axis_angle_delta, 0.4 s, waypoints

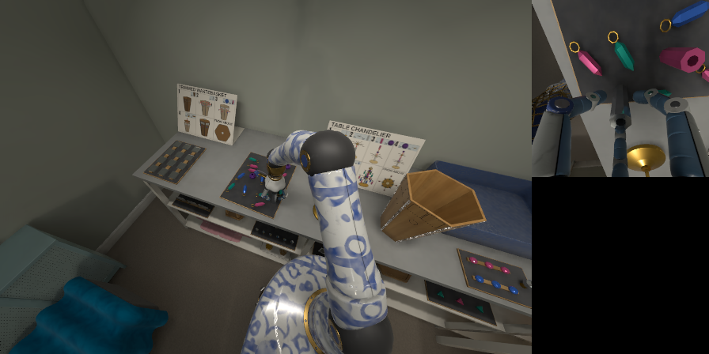R 449 294 887, 0 0 -100, 78 -62 0, 43, tips 0 -31 146, 25 15 145, -25 14 145. Base. Head 20 52. Camera 11 177 1609, 58 21 -79, 34 -94 0

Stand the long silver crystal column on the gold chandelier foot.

position: 0.0 0.0 -0.3; rotation: 0.22 0.04 0.97 0.5; gripper: 3.6; thumb: 0.0 0.5 0.0; index: -0.5 -0.3 -0.1; middle: 0.5 -0.3 -0.1
base: 0.0 0.0 0.0
